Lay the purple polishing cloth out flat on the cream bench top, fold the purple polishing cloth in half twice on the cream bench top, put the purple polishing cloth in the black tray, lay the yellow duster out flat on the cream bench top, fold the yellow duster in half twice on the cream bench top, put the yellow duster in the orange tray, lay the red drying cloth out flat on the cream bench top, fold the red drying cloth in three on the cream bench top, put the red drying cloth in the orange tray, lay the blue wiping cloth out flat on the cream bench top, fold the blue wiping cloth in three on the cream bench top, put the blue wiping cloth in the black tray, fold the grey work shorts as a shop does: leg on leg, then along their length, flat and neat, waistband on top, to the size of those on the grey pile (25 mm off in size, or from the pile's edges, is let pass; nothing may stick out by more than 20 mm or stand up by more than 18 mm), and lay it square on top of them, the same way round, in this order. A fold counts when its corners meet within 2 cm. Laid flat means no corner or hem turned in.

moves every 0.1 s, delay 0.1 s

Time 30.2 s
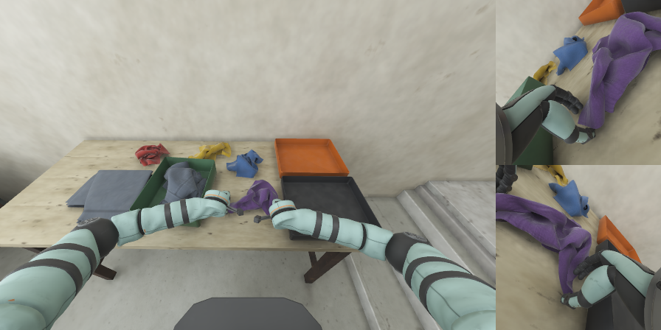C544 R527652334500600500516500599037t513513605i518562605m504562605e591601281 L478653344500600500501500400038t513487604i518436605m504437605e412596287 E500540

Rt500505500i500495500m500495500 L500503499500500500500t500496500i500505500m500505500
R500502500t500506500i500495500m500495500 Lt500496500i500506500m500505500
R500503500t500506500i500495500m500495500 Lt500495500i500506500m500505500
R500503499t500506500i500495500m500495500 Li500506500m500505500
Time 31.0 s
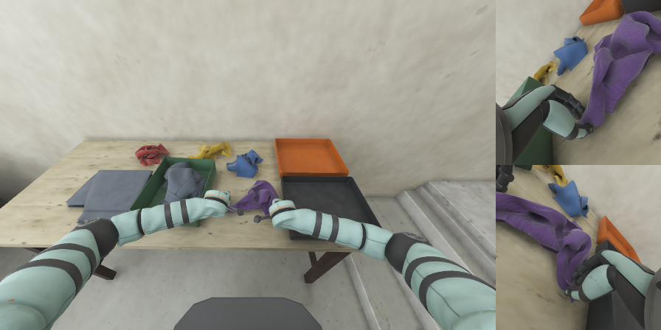C544 R527653334500600500516500599011t513526605i518551606m504549605e591601281 L478653344500600501501501400017t512478605i518447605m504450605e412596287 E500540

Rt500507500i500493500m500494500 L499503500t500495500i500504500m500505500
Rt500507499i500493499m500494499 Lt500494500i500505500m500505500
R500504499t499508499i500492498m500494499 Lt500493500i500505500m500505500
Ri500493498m500494499 Lt500492499i500505500m500505500
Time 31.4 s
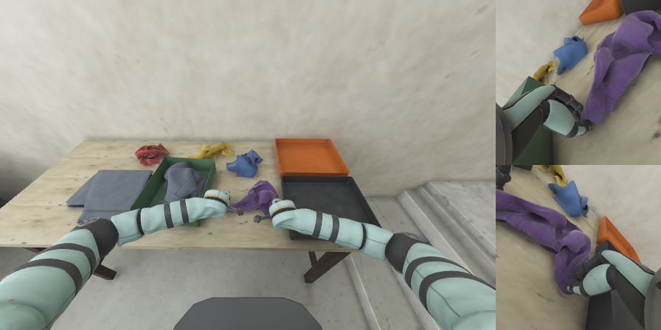C544 R527652334500600500516500599001t513531606i518545606m504544606e591601281 L478652344500600500501500400010t513476605i518452605m504455605e411596287 E500540

R500504499t501519492i499488495m500493496 Lt500491499i500505500m500506500
Rt504535481i497477488m501487492 Lt500492499i500505499
Rt506545470i495470481m502483489 Lt500493499i500506498
Lt501490497i499506498m500504498
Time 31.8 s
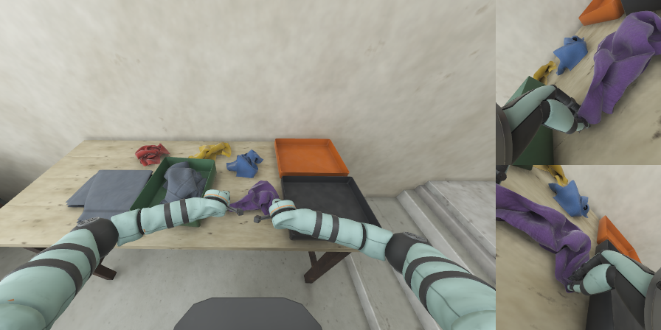C544 R527653334500600500516500599000t514533605i519542606m503543606e591601281 L478652344500600500501500400000t513471605i518457606m503460606e411596287 E500540

Lt503473488i498515493m501509494
R501505500 Lt506461477i497525486m502514491
Lt507457471i497527482m502516489
Rt506542471 Lt507458472
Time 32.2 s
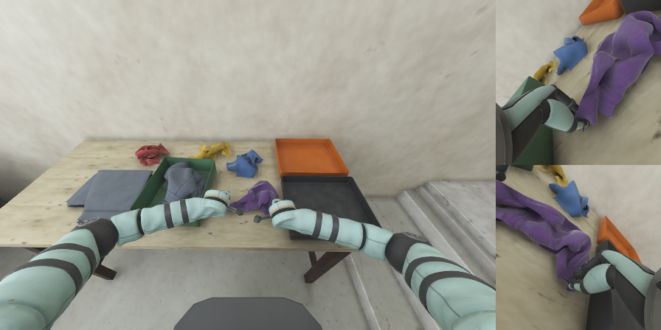C544 R527652334500600500516500599000t514535605i518542606m503542606e591601281 L478652344500600500501500400000t513469605i518459605m503461606e412596287 E500540

hold
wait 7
R501502500 L500500500
R501498500 L500497500
R501494501500499499500 L501492500
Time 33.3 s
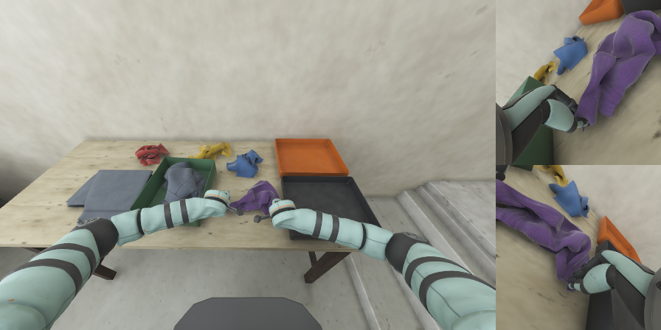C544 R527652334500600500516500599000t514535605i518543606m503542606e591601281 L478652344500600500501500400000t513468605i518460605m503461606e412596287 E500540

R500490501 L500488499
R500486500500498500500 L499485499
R500486500 L500485500
R500485500500499500500 L499484500
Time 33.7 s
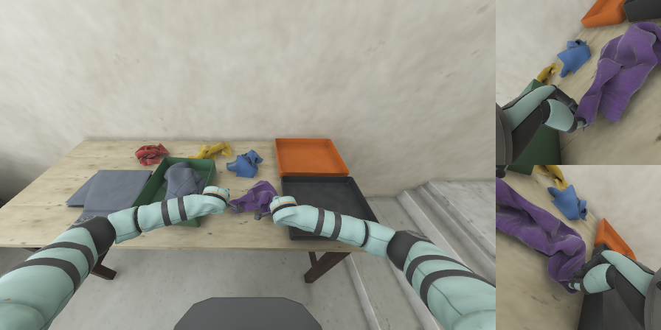C544 R527648335501600500514500599000t514536605i518543606m503541606e592599282 L478647344500600500501500400000t513468605i518460605m503461606e410594287 E500540

R501482501500498500500 L499482499
R500478502e504488508 L499478498e495488505
R500474503500498500500 L498474498
R500473503500498500500 L497472498
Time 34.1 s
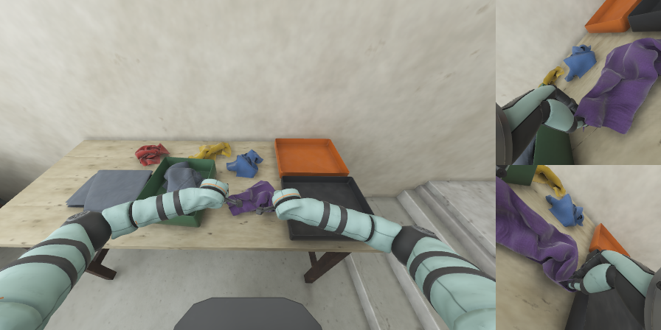C544 R527639335500600500512500599000t514536605i518543606m503541606e594596284 L477638343500600501501501400000t513468605i518460605m503461606e409591289 E500540

R501472503500498500500 L497472497499500500500
R501472504499497500500 L497473498
R501472504 L497473499
R501472503500498500500 L497473499
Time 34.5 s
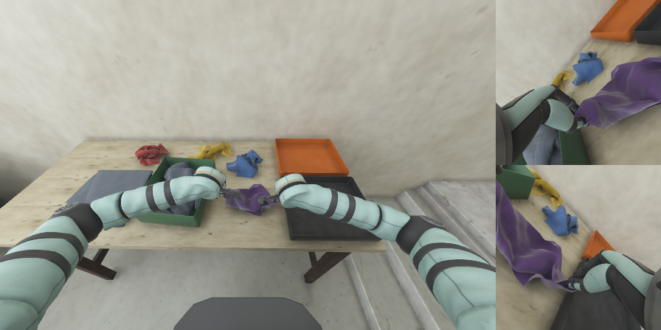C544 R527626337500600499508501600000t514536605i518543606m503541606e595591287 L476626343500600500501500400000t513468605i518460605m503461606e406585291 E500540

R501472503500498500500 L498473499
R501473504500498500500 L499473498
R501473504500497499500 L499472498e497480507
R501472504 L499472498
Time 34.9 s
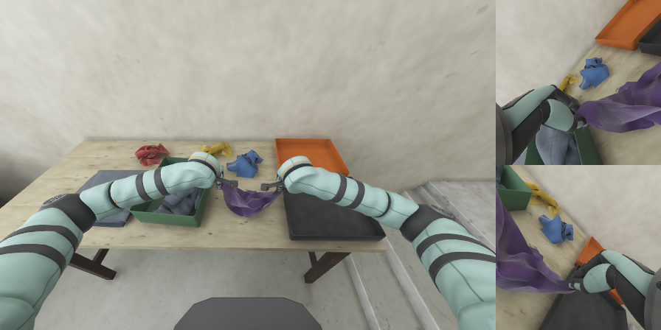C544 R528614339500600499505501600000t514536605i518543606m503541606e596584290 L475613343500600500501500400000t513468605i518460605m503461606e405579293 E500540

R501471504500498500500 L498472498
R500471504500497501500 L497472499
R500473503 L498473499
R501479501500498500500 L498479499
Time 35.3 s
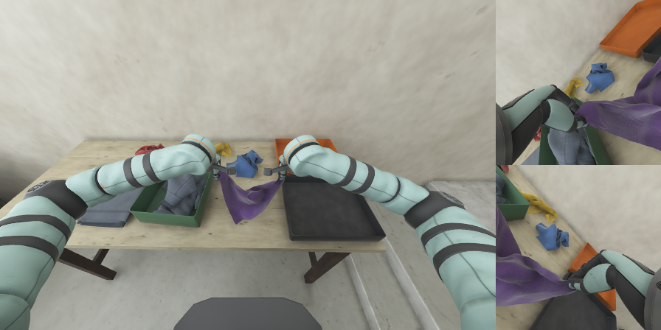C544 R528601341500600499501501600000t514536605i518543606m503541606e596577294 L474601342500600500501500400000t513468605i518460605m503461606e403570296 E500540

R501486501 L499485499
R500493500 L500492499
hold
hold
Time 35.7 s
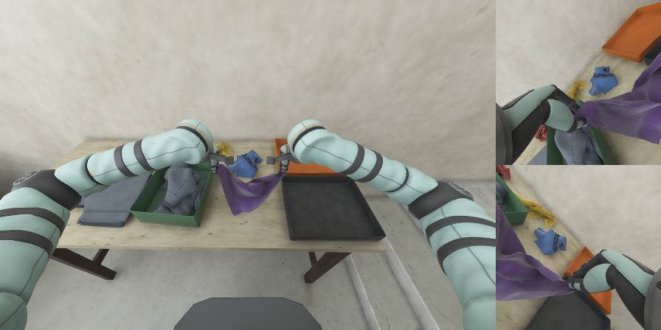C544 R528594342500600499499501600000t514536605i518543606m503541606e596572296 L473593342500600500501500400000t513468605i518460605m503461606e403565297 E500540

hold
hold
hold
hold
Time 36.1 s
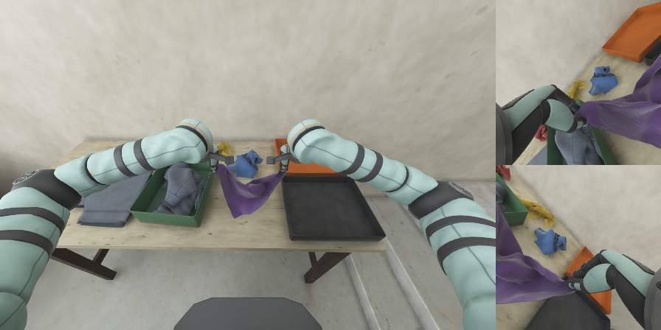C544 R528594342500600499499501600000t514536605i518543606m503541606e596572296 L473593342500600500501500400000t513468605i518460605m503461606e403565297 E500540

hold
hold
hold
hold
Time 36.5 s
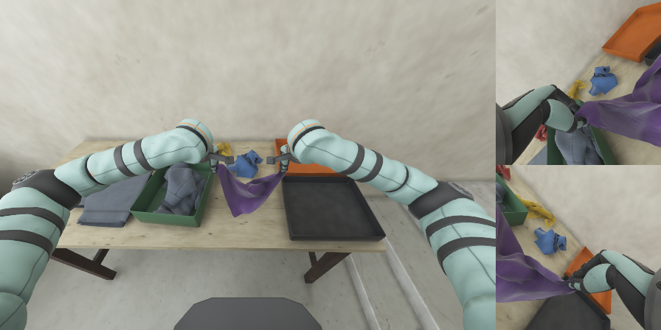C544 R528594342500600499499501600000t514536605i518543606m503541606e596572296 L473593342500600500501500400000t513468605i518460605m503461606e403565297 E500540

hold
hold
hold
hold
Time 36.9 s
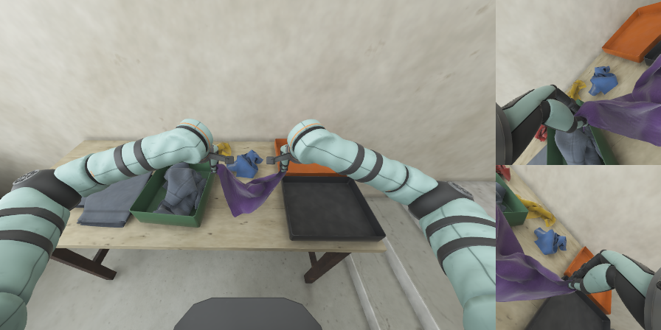C544 R528594342500600499499501600000t514536605i518543606m503541606e596572296 L473593342500600500501500400000t513468605i518460605m503461606e403565297 E500540

hold
hold
hold
R500505499 L498506499
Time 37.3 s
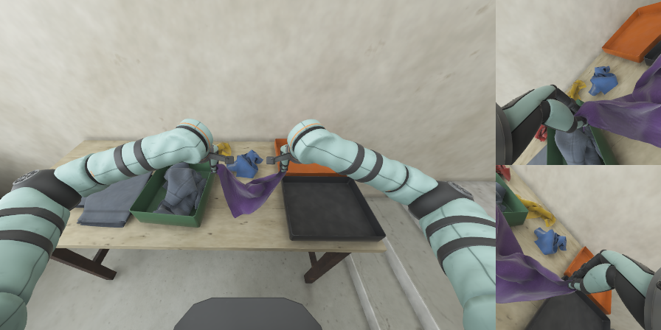C544 R528594342500600499499501600000t514536605i518543606m503541606e596572296 L473593342500600500501500400000t513468605i518460605m503461606e403565297 E500540

R500511498 L497512499
R499518497 L495518499
R499523496 L494522499
R500524495 L494524499501500500500
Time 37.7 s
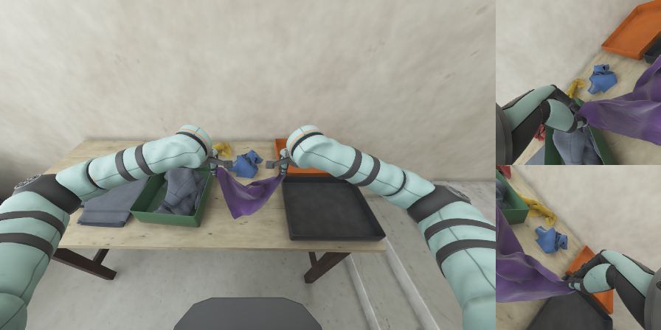C544 R528598342500600499499501600000t514536605i518543606m503541606e596575295 L472598342500600500501500400000t513468605i518460605m503461606e402569295 E500540

R500523494 L494524499
R500521497 L495523502
R500519500 L497521507
R501517503 L500520512
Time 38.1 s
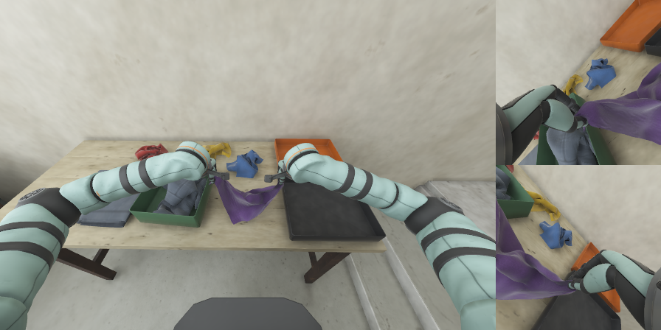C544 R528608341500600499499501600000t514536605i518543606m503541606e597581292 L470608343500600500501500400000t513468605i518460605m503461606e400575292 E500540

R501515506 L501520515
R501514506 L501518516
R502514506 L501517516
R502513506 L500518515
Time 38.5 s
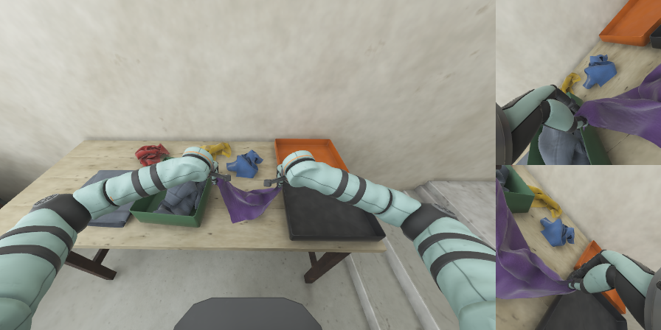C544 R528615343500600499499501600000t514536605i518543606m503541606e596584290 L470617350500600500501500400000t513468605i518460605m503461606e403579292 E500540

R501513506 L501518515
R500514506 L501517516
R501513507 L502517516
R502511506 L502518515
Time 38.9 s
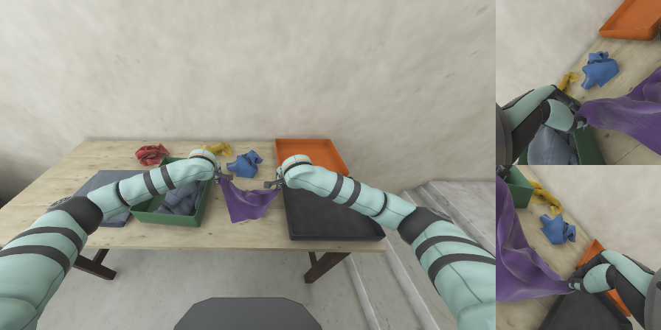C544 R529621346500600499499501600000t514536605i518543606m503541606e595587289 L470625357500600500501500400000t513468605i518460605m503461606e407582293 E500540

R502509504 L503519514
R501508504 L504520513
R501507504 L504520513
R501508504 L504520513
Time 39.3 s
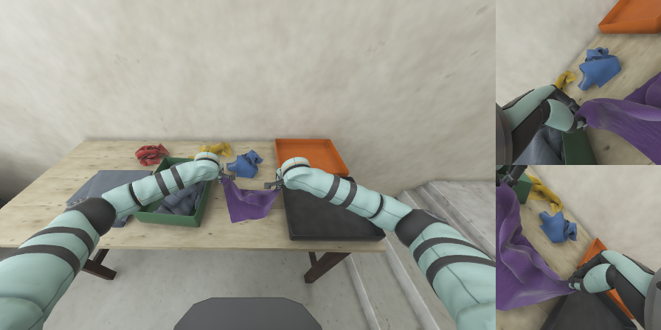C544 R530625349500600499499501600000t514536605i518543606m503541606e595588289 L471633364500600500501500400000t513468605i518460605m503461606e412585294 E500540

R502508504 L504520513
R502508504 L504521513
R501508504 L504520513
R501506503 L504516510
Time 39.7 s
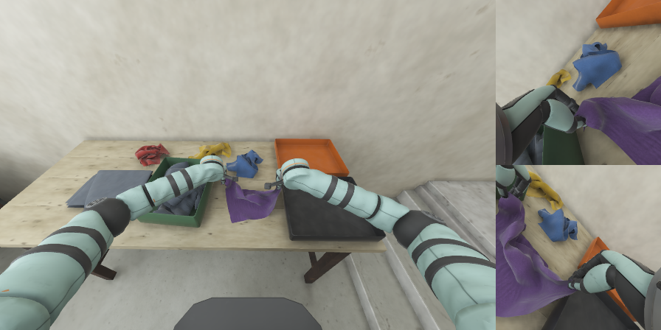C544 R530629351500600499499501600000t514536605i518543606m503541606e594589288 L473643371500600500501500400000t513468605i518460605m503461606e421588296 E500540

R501504502 L503512507
R500503500 L501506503
hold
hold
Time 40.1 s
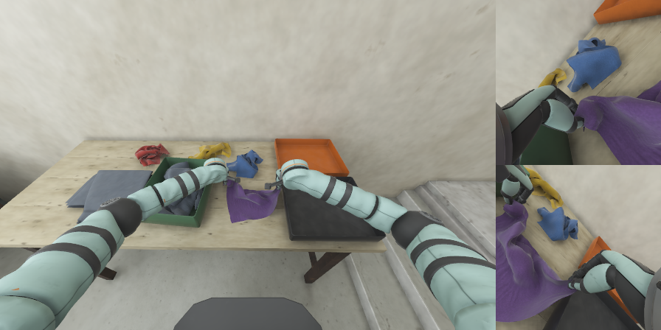C544 R531630352500600499499501600000t514536605i518543606m503541606e593590288 L474648374500600500501500400000t513468605i518460605m503461606e424589296 E500540

hold
Lt506460474i497526483m502515490
Lt504473486i498513493m501504496
Lt501503499i500488501m500481501
Lt500526500i500472501m500468500
Lt500532500i500468500
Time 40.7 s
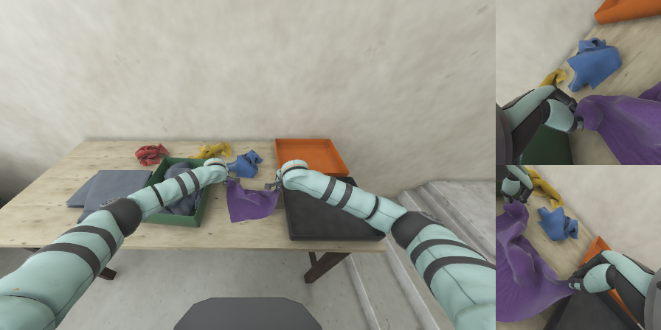C544 R531630352500600499499501600000t514536605i518543606m503541606e594590288 L474647374500600500501500400000t513466604i519457605m504456605e424589296 E500540

Lt500525500i499476499m500482499
Lt500510499i499489499m500492499
Li500497500
hold
